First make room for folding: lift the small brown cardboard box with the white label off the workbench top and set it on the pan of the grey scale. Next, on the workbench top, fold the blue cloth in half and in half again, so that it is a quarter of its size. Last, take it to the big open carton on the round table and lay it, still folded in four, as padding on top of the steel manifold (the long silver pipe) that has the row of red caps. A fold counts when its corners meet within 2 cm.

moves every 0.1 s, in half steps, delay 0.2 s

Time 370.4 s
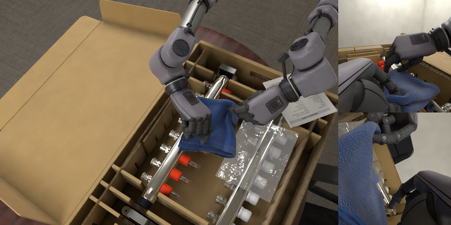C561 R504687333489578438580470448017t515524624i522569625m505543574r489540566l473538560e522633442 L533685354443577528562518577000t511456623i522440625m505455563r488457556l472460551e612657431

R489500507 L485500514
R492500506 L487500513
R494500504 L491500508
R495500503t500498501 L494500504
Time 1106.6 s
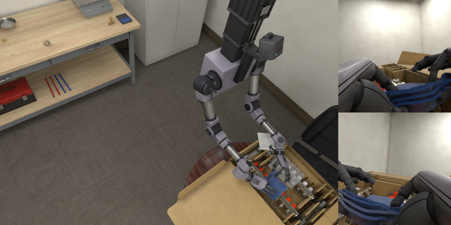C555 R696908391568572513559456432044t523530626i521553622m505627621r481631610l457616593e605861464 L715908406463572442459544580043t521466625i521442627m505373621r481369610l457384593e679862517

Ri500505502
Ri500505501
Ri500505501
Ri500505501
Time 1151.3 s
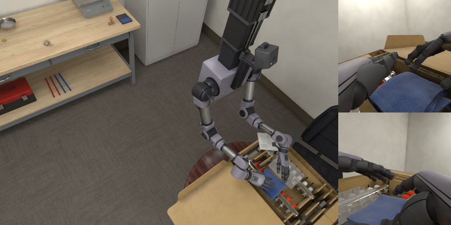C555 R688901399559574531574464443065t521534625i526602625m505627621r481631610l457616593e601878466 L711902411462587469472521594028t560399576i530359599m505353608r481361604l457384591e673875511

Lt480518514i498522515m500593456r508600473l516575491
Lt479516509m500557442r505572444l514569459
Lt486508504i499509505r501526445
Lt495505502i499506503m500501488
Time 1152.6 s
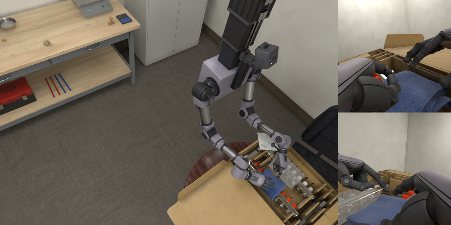C555 R688901399559574531574464443065t521534625i526602625m505627621r481631610l457616593e601878466 L711904411462587469472521594000t533422594i527389621m505460564r489462559l473464555e673875511

L513520487504526502500
L506528481504522504500
L496534484
L495530488
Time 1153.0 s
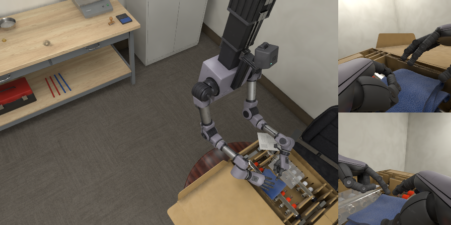C555 R689901399559574531574464443065t521534625i526602625m505627621r481631610l457616593e601878466 L712906410458587476484519597000t532422594i527389621m505460564r489462559l473464555e680872508

L496524496
L500518498
L502514500
L502510498
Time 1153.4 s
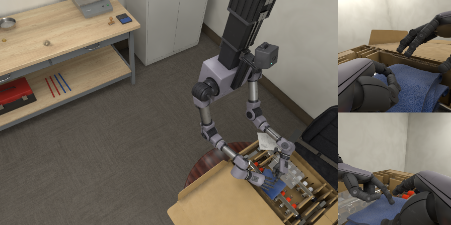C555 R688902399559574531574464443065t521534625i526602625m505627621r481631610l457616593e601878466 L711912407455587480489517598000t532422594i527389621m505460564r489462559l473464555e684869505

L502506498
L504504496
L505502493
L507500489
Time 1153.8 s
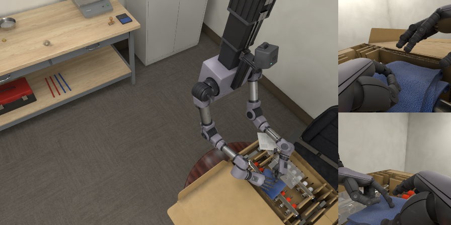C555 R688901399559574531574464443065t521534625i526602625m505627621r481631610l457616593e601878466 L711915407455587480489517598000t532422594i527389621m505460564r489462559l473464555e684869505

L509498487
L509500487
L507500491
hold
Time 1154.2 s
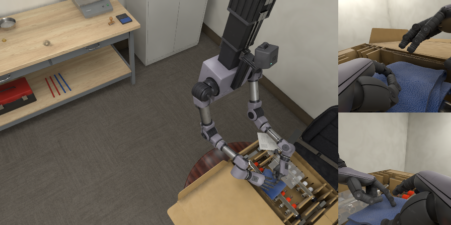C555 R688901399559574531574464443065t521534625i526602625m505627621r481631610l457616593e601878466 L713915405455587479489517598000t532422594i526389621m505460564r489462559l473464555e686867503

hold
hold
L494502505
L491502509500502500500
L487502513
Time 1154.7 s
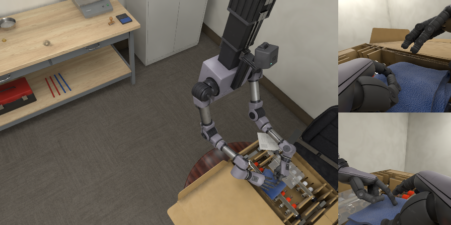C555 R688902399559574531574464443065t521534625i526602625m505627621r481631610l457616593e601878466 L714915404455587479489517598000t532422594i526389621m505460564r489462559l473464555e687866502

L487500515
L487500515i500501500
L487502513
L489502509500500500500
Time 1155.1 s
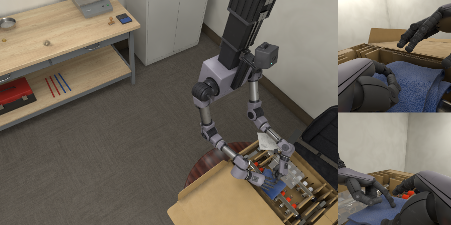C555 R688901399559574531574464443065t521534625i526602625m505627621r481631610l457616593e601878466 L712915406455587480489517598000t532422594i527389621m505460564r489462559l473464555e685869504

L491502507
L494502505
L498504502i500501501
hold
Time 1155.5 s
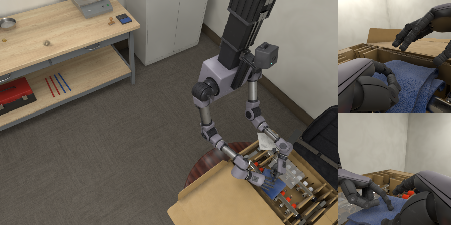C555 R688901399559574531574464443065t521534625i526602625m505627621r481631610l457616593e601878466 L710915408455587480489517598000t532422594i526390621m505460564r489462559l473464555e682871506

L500502500
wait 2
L500502498
hold
L504502496
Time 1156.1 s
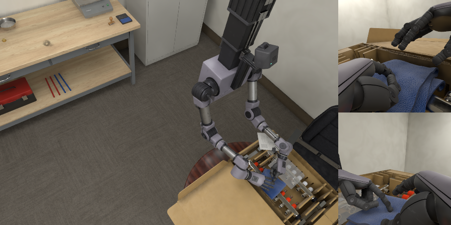C555 R688901399559574531574464443065t521534625i526602625m505627621r481631610l457616593e601878466 L709916409455587480489518598000t532422594i526390621m505460564r489462559l473464555e682871506

L505502491
L507500489
L509500487
L509502489
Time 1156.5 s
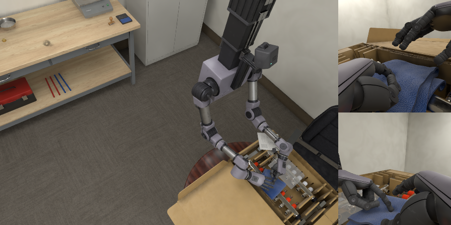C555 R688902399559574531574464443065t521534625i526602625m505627621r481631610l457616593e601878466 L710916408455587480489518598000t532422594i526390622m505460564r489462559l473464555e683870505

L507500489
L505500493
hold
Li500500499
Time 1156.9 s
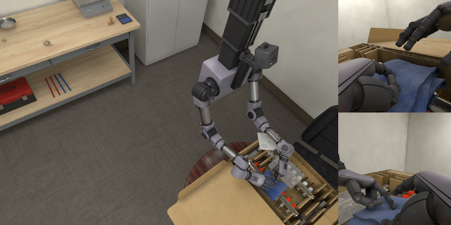C555 R688901399559574531574464443065t521534625i526602625m505627621r481631610l457616593e601878466 L711916405455587480489518598000t532422594i526390622m505460564r489462559l473464555e685868503

hold
hold
L502502496500498500500
L503502494
L507500489
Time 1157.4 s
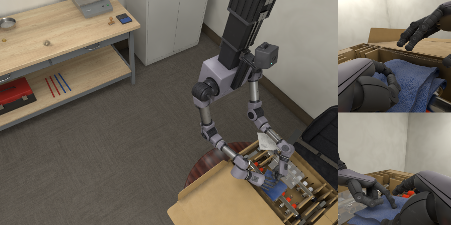C555 R688901399559574531574464443065t521534625i526602625m505627621r481631610l457616593e601878466 L712916405455587480489518598000t532422594i526390621m505460564r489462559l473464555e685868503

L509500489i500500501
L509500489
L507500489
L505498493
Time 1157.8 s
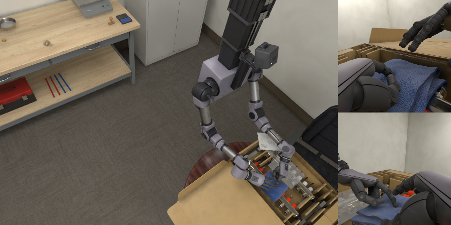C555 R688901399559574531574464443065t521534625i526602625m505627621r481631610l457616593e601878466 L713916403455587479489518598000t532422594i526390621m505460564r489462559l473464555e687866501

L502494498i500501500
L500488502
L500478504
L501466512
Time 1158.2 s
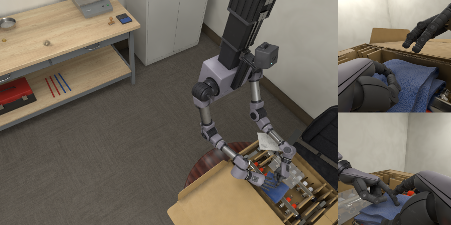C555 R688901398559574531574464443065t521534625i526602625m505627621r481631610l457616593e601878466 L714915402455587479489518598000t532422594i526390621m505460564r489462559l473464555e688865500

L504460520i500499500
L502472516
hold
L500498500
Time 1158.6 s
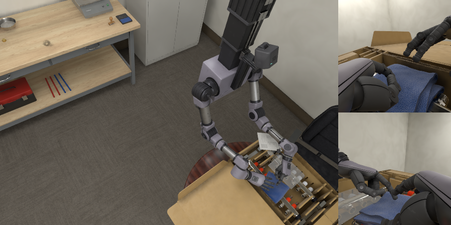C555 R688901399559574531574464443065t521534625i526602625m505627621r481631610l457616593e601878466 L714909404455587479488518598000t532422594i526390621m505460564r489462559l473464555e686867502

hold
hold
hold
L502490504492506497500
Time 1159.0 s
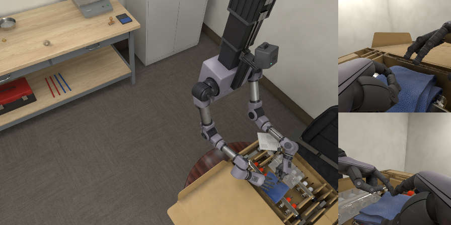C555 R688901399559574531574464443065t521534625i526602625m505627621r481631610l457616593e601878466 L714908405455587479489518598000t532422594i526390621m505460564r489462559l473464555e686867503

L503482510483514492500
L503478514479518490500
L501478514477518490500
L503478512477516492500
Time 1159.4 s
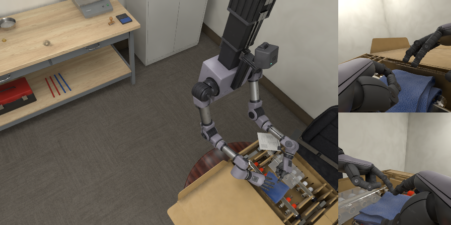C555 R688901399559574531574464443065t521534625i526602625m505627621r481631610l457616593e601878466 L715905406457587475495525597000t532422594i526390621m505460564r489462559l473464555e687868504

L503478512479516492500
L503478512479518492500
L503480512479518492500
L501488508485512495500
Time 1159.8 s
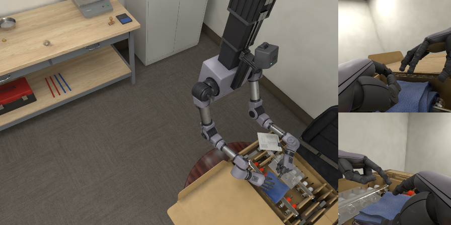C555 R688901399559574531574464443065t521534625i526602625m505627621r481631610l457616593e601878466 L716901408460585467509540591000t532422594i526390621m505460564r489462559l473464555e689870509

L500496504
hold
hold
hold
